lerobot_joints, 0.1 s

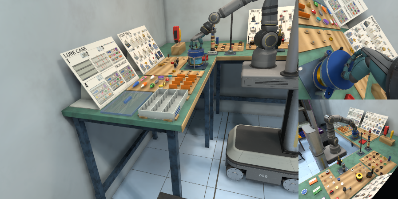R joints -25 -7 -20 126 11 21 -24, 462 55 909, 8 -3 -100, 95 29 7, 4, tips 15 26 91, 16 48 92, 5 38 53. Torso joints 428. Base. Camera 167 1428 1223, 40 -82 -42, -91 -39 -11
{"j1.pos": -24.6, "j2.pos": -7.3, "j3.pos": -20.2, "j4.pos": 126.2, "j5.pos": 11.4, "j6.pos": 20.7, "j7.pos": -23.7, "grip.pos": 5, "thumb_x.pos": 15.5, "thumb_y.pos": 26.3, "thumb_z.pos": 90.7, "index_x.pos": 15.5, "index_y.pos": 48.1, "index_z.pos": 91.5, "middle_x.pos": 5.5, "middle_y.pos": 37.9, "middle_z.pos": 52.8, "t1.pos": 427.7, "forward.pos": 0.0, "left.pos": 0.0, "turn_left.pos": 0.0}

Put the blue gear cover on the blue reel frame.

{"j1.pos": -24.6, "j2.pos": -7.4, "j3.pos": -20.1, "j4.pos": 126.3, "j5.pos": 11.4, "j6.pos": 20.6, "j7.pos": -23.6, "grip.pos": 9, "thumb_x.pos": 15.4, "thumb_y.pos": 23.5, "thumb_z.pos": 90.7, "index_x.pos": 15.5, "index_y.pos": 50.5, "index_z.pos": 91.7, "middle_x.pos": 5.5, "middle_y.pos": 38.0, "middle_z.pos": 52.7, "t1.pos": 427.7, "forward.pos": 0.1, "left.pos": -0.2, "turn_left.pos": 0.0}
